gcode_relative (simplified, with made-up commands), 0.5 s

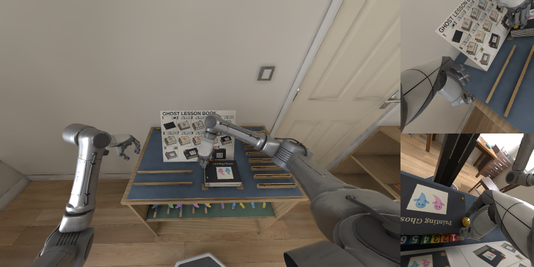R 555 -138 866, 6 0 -100, -80 60 -5, 20, tips 14 26 134, 16 76 136, 7 47 80, -11 43 71. L 617 225 954, 0 0 -100, -74 67 0, 33, tips 15 -26 134, 26 -75 135, 7 -75 136, -11 -43 71. Base. Head -12 41. Camera 138 -16 1464, 73 -15 -67, -20 -98 0

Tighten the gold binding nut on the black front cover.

T1 G91 G1 X-0.4 Y1.1 Z0.5 A0.0 B0.0 C0.0 S0.2
T1 M100 (thumb) 0.0 1.2 -0.7
T1 M100 (index) 0.9 -7.2 0.1
T2 G91 G1 X0.0 Y0.0 Z0.0 A0.0 B0.0 C0.0 S32.8
